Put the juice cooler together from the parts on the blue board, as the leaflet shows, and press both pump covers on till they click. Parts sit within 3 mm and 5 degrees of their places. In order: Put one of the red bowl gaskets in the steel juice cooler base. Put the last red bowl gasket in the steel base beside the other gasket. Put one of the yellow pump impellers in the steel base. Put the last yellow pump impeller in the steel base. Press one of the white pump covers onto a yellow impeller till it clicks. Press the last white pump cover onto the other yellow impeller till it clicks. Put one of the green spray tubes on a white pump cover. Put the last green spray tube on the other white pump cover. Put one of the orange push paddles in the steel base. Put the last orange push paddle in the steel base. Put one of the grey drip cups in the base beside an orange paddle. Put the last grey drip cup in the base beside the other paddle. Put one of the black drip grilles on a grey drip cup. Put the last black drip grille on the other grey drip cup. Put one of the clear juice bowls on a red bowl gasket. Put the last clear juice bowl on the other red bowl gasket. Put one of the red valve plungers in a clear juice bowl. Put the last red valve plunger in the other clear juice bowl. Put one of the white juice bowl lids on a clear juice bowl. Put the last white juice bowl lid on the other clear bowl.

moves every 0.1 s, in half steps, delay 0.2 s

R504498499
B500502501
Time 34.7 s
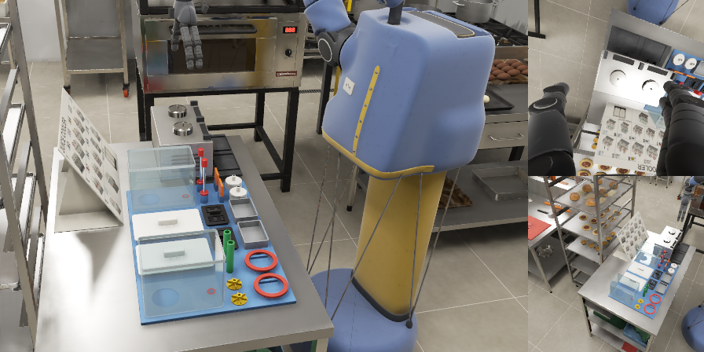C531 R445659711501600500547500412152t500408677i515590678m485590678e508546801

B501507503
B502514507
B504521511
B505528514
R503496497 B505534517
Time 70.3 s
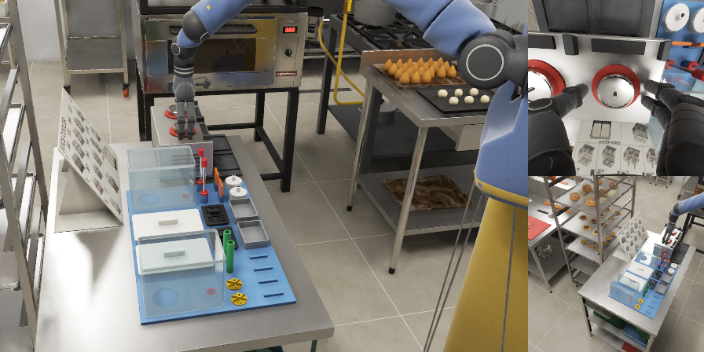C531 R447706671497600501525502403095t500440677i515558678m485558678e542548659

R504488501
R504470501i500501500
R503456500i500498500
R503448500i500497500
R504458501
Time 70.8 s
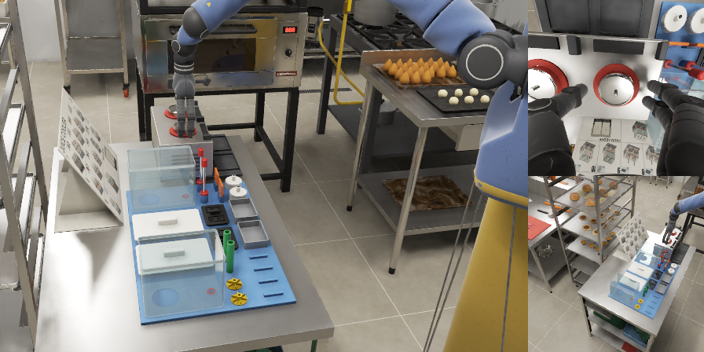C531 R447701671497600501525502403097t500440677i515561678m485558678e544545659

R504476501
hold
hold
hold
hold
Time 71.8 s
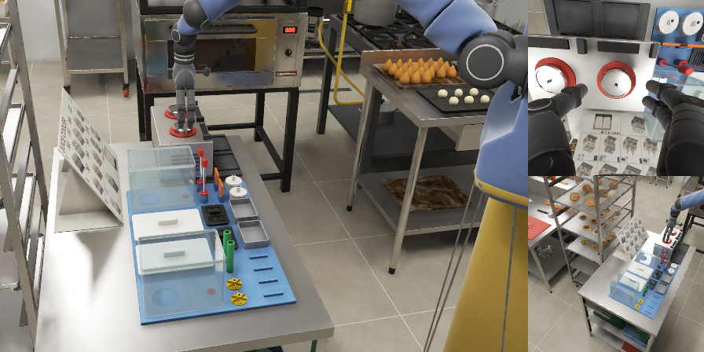C531 R448695671497600501525502403096t500440677i515559678m485558678e546542658

hold
hold
Rt500496501i500504501m500504501
Rt500486502i500513502m500514502
Rt500477502i500524502m500524502
Rt500474499i500523500m500524500
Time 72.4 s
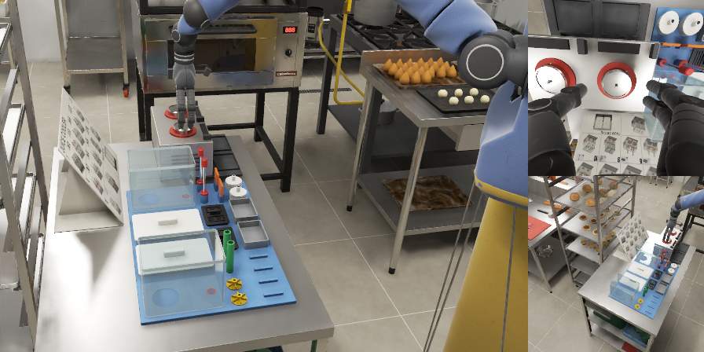C531 R448695671497600501525502403108t500434678i515565679m485564679e546542659

Rt500485499i500515499
Rt500491498i500508498m500508498
Rt500496499
Rt500498499
R503494500
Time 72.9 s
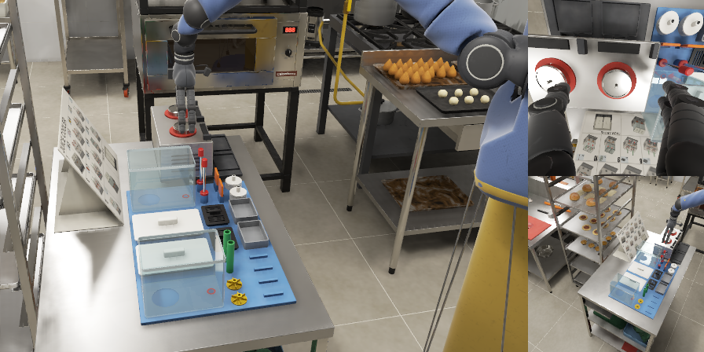C531 R448696671497600501525502403152t500408677i515590678m485590678e546542659

R506478494500502500500
R511462483t500503500i500497500m500497500
R524458456500506500500t500502501i500498501m500498501
R539462428499510499500t500505502i500496502m500496502
R549476413499512499500t500506500i500494500m500494500
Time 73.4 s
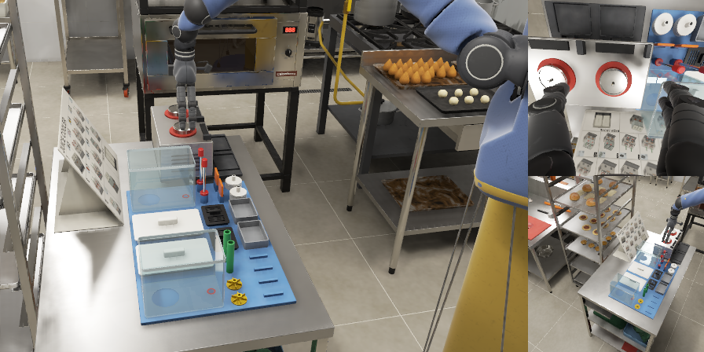C531 R450690667497600502523502403152t500410677i515588678m485588678e549537658

R550490408497510500500t500510499i500490499m500490499
R554502407499508499500t500508498i500492498m500492498e501494496
R556504411499506499500t500508499i500491499m500491499e497496491
R557506410499506499500t500507500i500489500m500489500e497500497
R561508409496506499500t500507500i500488500m500488500e496506501
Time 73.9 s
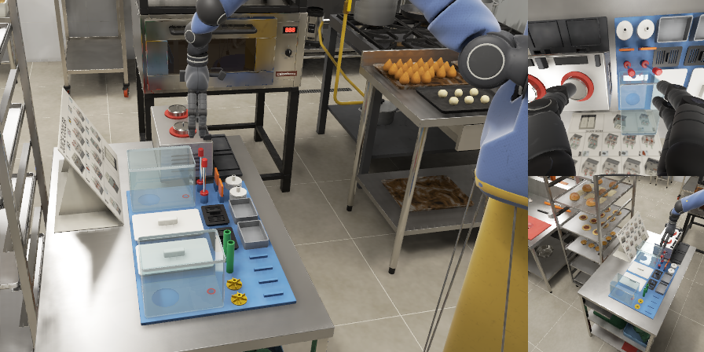C531 R463688642497600502514502401131t500422677i515576678m485576678e553530657

R563510413497506497500t500506500i500488500m500489500
R563512416499506499500t500507500i500493500m500494500
R563516413497506500500t500507500i500495500m500495500
R563516413497506500500t500508500i500492500m500492500
R563518413499504499500t500508500i500490500m500489500e477520491
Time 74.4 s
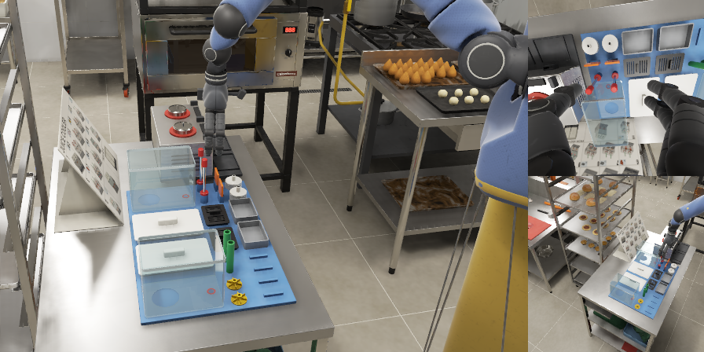C531 R479692617498600501508501400105t500434677i515561678m485562678e554529657

R564520414499504499500t500509500i500493500m500493500e473522487
R563520413499506499500t500508500i500495500m500495500e470530487
R560520413499506499500t500508500i500492498m500492498e468536490
R557522413499504499500t500507500i500489492m500489492e462542487
R554524413497504500500t500510493i500493495m500488487e458546483
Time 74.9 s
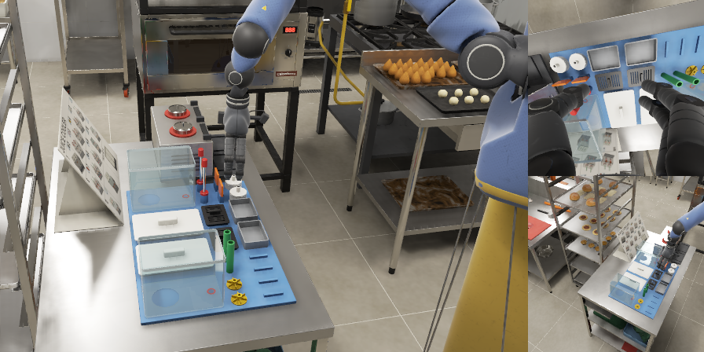C531 R495698593498600500503500400081t500446677i515550678m485550678e548534654

R554528410497506500500t500511488i500495493m500495493e452556480
R550528408499506499500t500512484i500493488m500494490e448564476
R543530407499506499500t500512488i500489489e445572473
R539532408497506500500i500491493m500496494e445580470
R529530421i500497498m500496498e451574470
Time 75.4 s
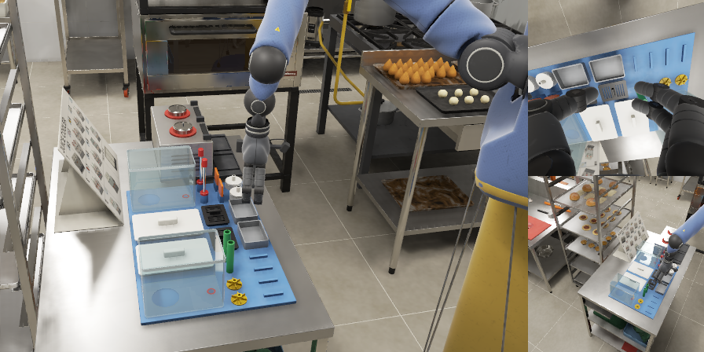C531 R507706568499600500498500400048t500464661i515534662m485535662e535549648

R517524438500504500500t500503500i500497500m500495500e459570479
R512520446500504500500t500496506i500498500m500498500e463580488
R512520449497504500500t500495503m500497500
R507518453t500502499
R503516455499502501500t500504496
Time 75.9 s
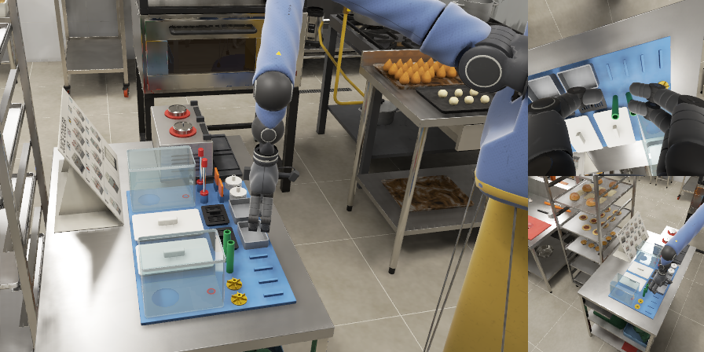C531 R511714551499600499494499400041t500466662i515529660m485530660e524568642

R500516458500504500500
R500516458e483492440
R496520453499504501500e486468421
R493522448497504500500e489458404
R492524446497504500500e492460398
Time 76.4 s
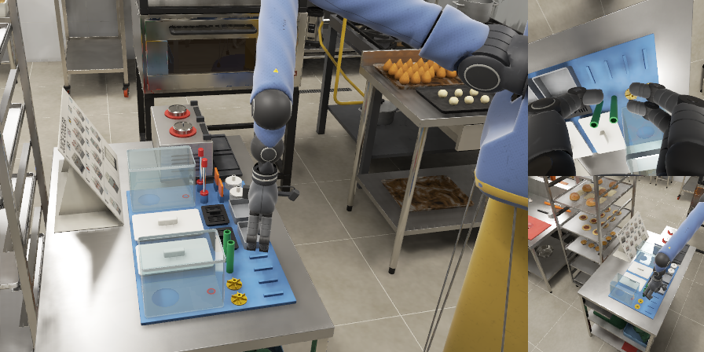C531 R510720538499600500490499400036t500470658i515529660m485528660e518567625

R488528442497506500500e497464385
R481536435497508500500e497480380
R475540432496506501500e492508395
R475542440496504501500
R480540460
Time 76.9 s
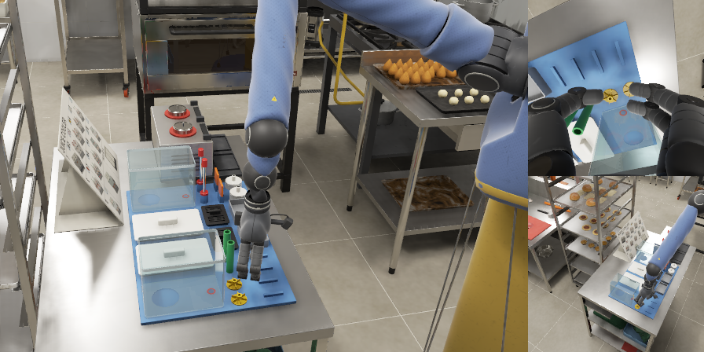C531 R506730521499600499485499401036t500470658i515529660m485528660e516559592

R489534483497502500500
R499526496
R503512503
hold
hold
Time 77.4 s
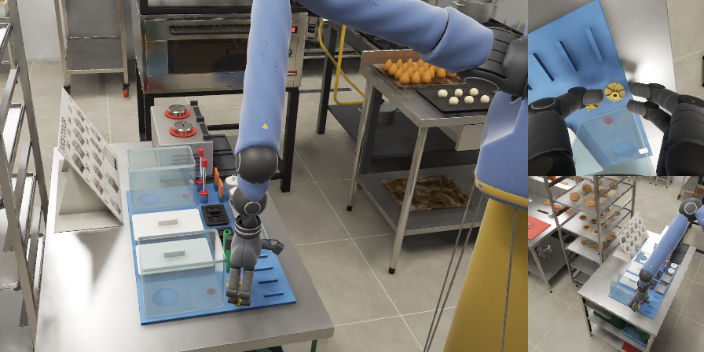C531 R503739516499600498484498401036t500470658i515529660m485528660e514565584

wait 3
R501498501
hold
R501498501
hold
hold
R503512500
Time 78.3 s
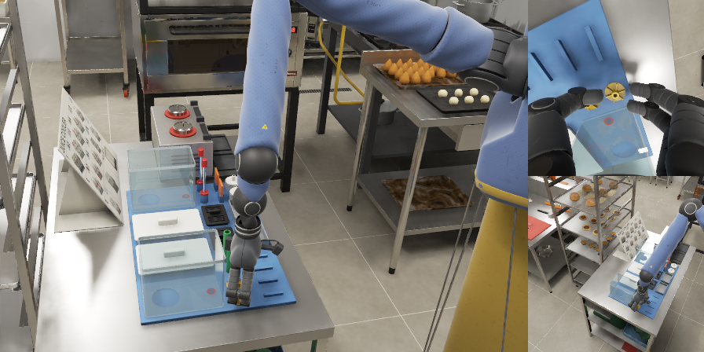C531 R502739516499600498484498401036t500470658i515529660m485528660e514566585

R501526501501498501500
R501530501
R503524500
R504514501
hold
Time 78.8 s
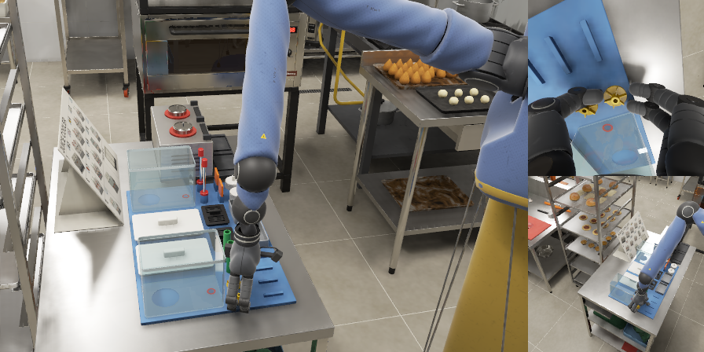C531 R502746516499600499484499401036t500470658i515529660m485528660e513570581

hold
Rt500507500i500492500m500495500
Rt500510500i500490500
Ri500495500m500495500
Rt500497500m500499500
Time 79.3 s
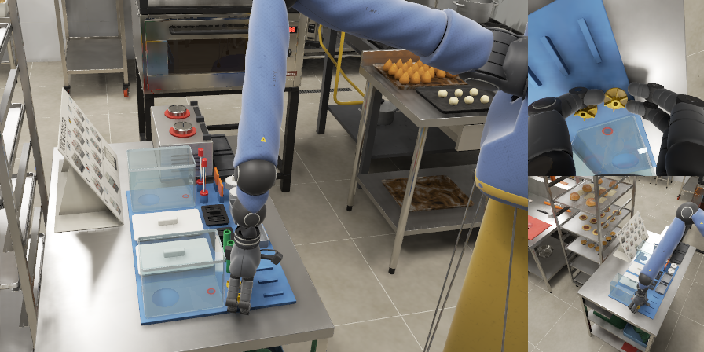C531 R502746516499600499484498401028t500474658i515522660m485526660e513570581

Rt500498499m500497499
Rt500499498i500499499m500496498
Rm500498499
Rt500503500i500498500m500497500
hold
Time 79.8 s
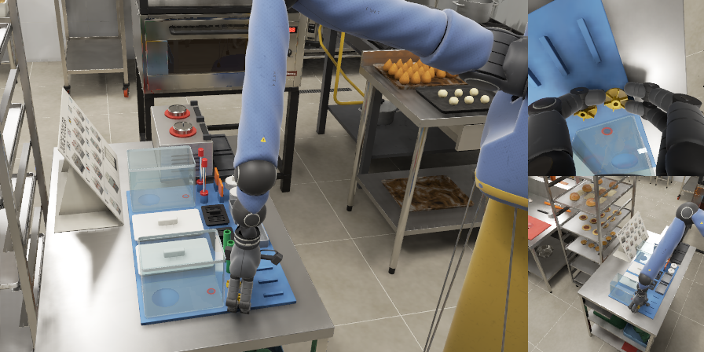C531 R502746515499600499484498401027t500473657i515521659m485525659e513570581

Ri500499500
hold
Rm500496499
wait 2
R504480501
R504460504
R513450518t500503499i500498500m500495499e507472527
R521450538t500504498
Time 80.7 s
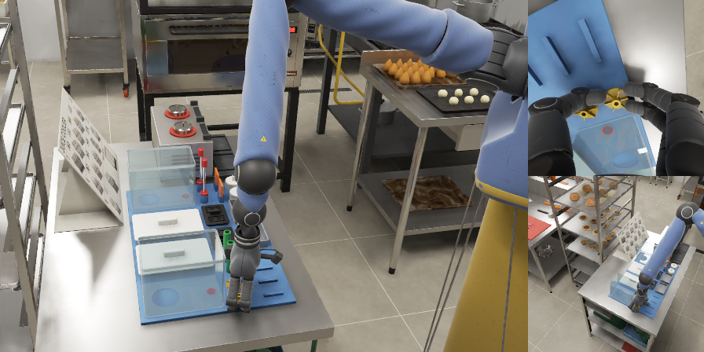C531 R502744516499600498484498401026t500474658i515519659m485525660e514568583

R526450558501498499500i500498499m500494498
R529452572t500505498i500498499
R526454578m500493498e514474582
R521458581501498501500i500499500e525448548
R516458582e535420513
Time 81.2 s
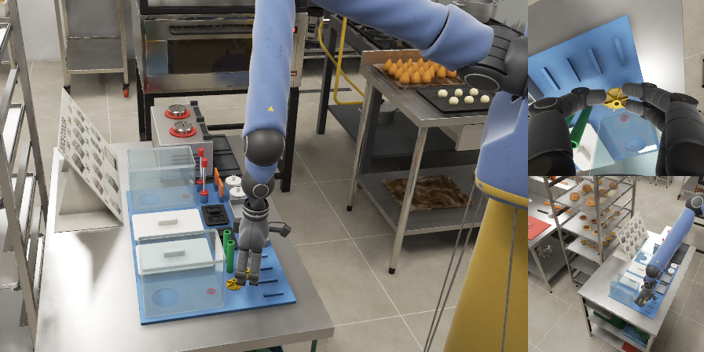C531 R508731529499600498485498401025t500474658i515517659m485526661e517559603

R509456584e540414503
R502456591501498499500e538432530
R494458599e536452560
R487458603e536462568
R478460603e535464558
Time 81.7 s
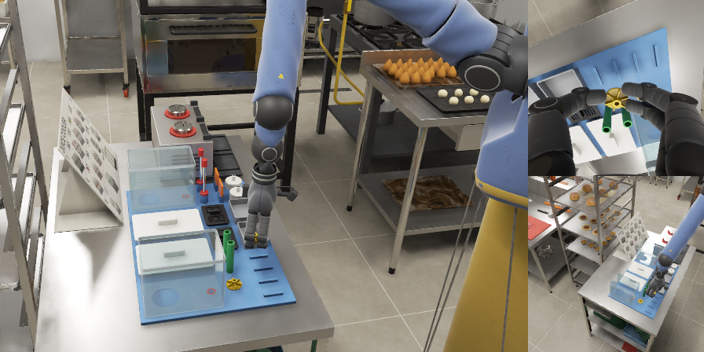C531 R510720552499600498487498401024t500474659i515517659m485525661e529538613

R472464597503498500500e534466548
R465466596e532470541
R463466593e531472534
R457466596e527476530
R454468596500498500500e522482526
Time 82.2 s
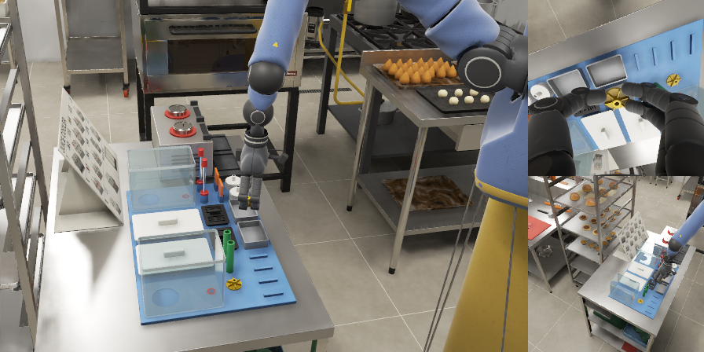C531 R503711580499600498488498401024t500474659i515517659m485525661e540527627

R451470593
R448472593m500493496
R450474592e508498517
R448474593
R447472589501498501500
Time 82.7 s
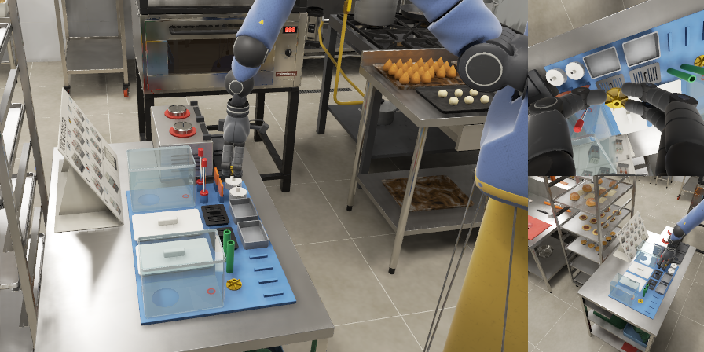C531 R489703605499600498489498401024t500474659i515517659m485525661e547522634

R446474590
R447476592e491514511
R447476592
R448476590501498501500
R448478593
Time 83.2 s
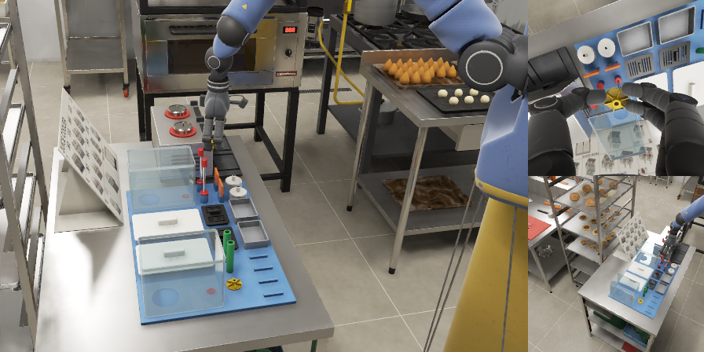C531 R474697630499600498490498401024t500474659i515517659m485525661e548522638

R448478593
R450478594e479534513
R453480594501498501500
R455480597
R458482597
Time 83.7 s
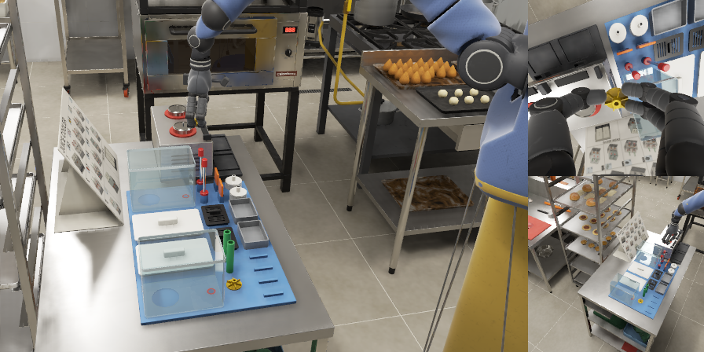C531 R460692656499600498491498400024t500474659i515517659m485525661e546527643

R458484597
R461488600501498501500
R463490602
R465498602501498501500
R470510597501498501500
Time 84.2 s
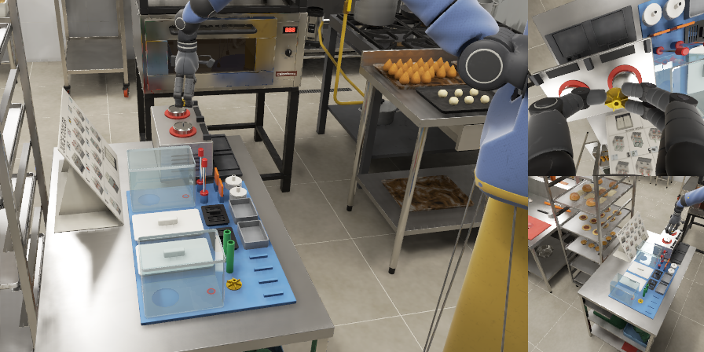C531 R448689683499600498493498400024t500474659i515517659m485525661e543538651

R478530580
R487544558i500500501m500492496
R494546528
R501536507i500499499
R504516496
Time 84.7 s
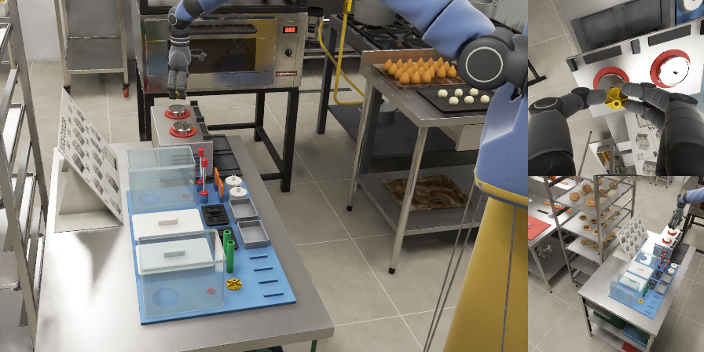C531 R441696704499600498494498400024t500474659i515517659m485525661e538554658

hold
hold
hold
hold
hold
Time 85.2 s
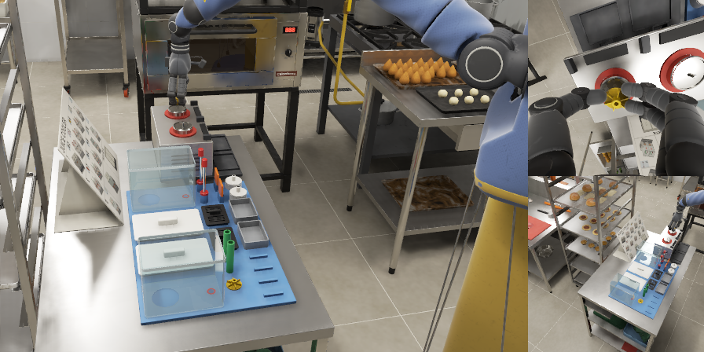C531 R441700704499600498493498400024t500474659i515517659m485525661e538555658

R503498500
Re487524496
R504496499i500500501
hold
hold
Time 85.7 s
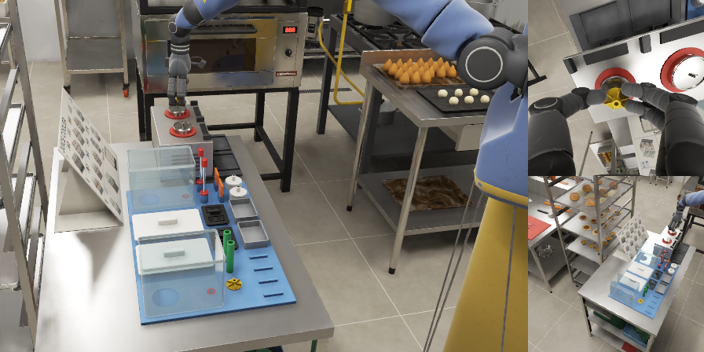C531 R441700704499600498493498400024t500474659i515517659m485525661e537555657

hold
R503498500499500501500
R501502499496504501500
R500504500
R501504501
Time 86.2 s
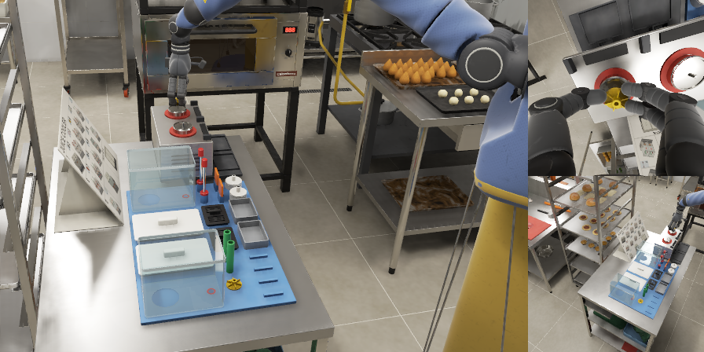C531 R441701704498600497492497400024t500474659i515517660m485525661e538555658

R503504500
R504502499
R504500499
R503500500
R503504500
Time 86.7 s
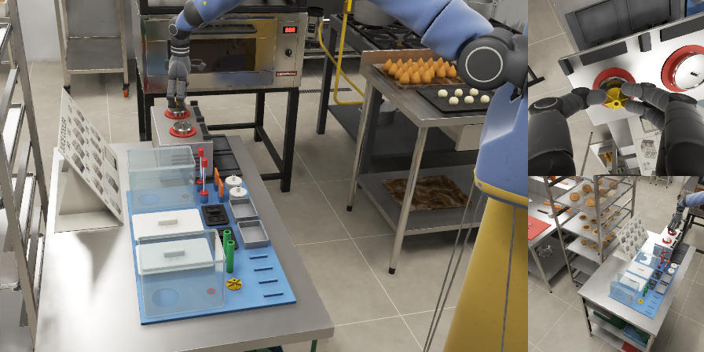C531 R441702704498600497492496400024t500474659i515517660m485525661e537556659

R503508500
R503510500
R503506500
R503504500
R503506500
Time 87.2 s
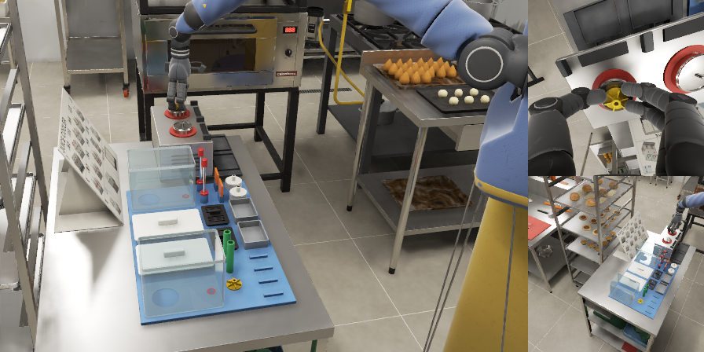C531 R441705704498600497492496400024t500474659i515517660m485525661e537558659

R504496499
hold
hold
hold
R503496500
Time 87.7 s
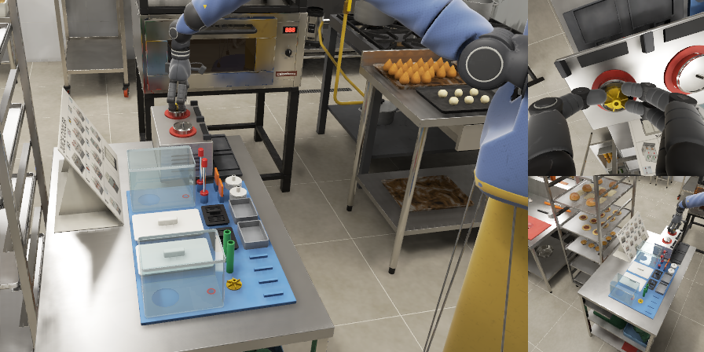C531 R441705704498600497492497400024t500474658i515517660m485525660e537558659

hold
Rt500504499i500499499m500493497
Rt500502500m500497499
Rt500499500i500501500m500501500
Rt500498500i500502501m500502500
Rt500496500i500504501m500504500
Rt500495500i500505500m500505500
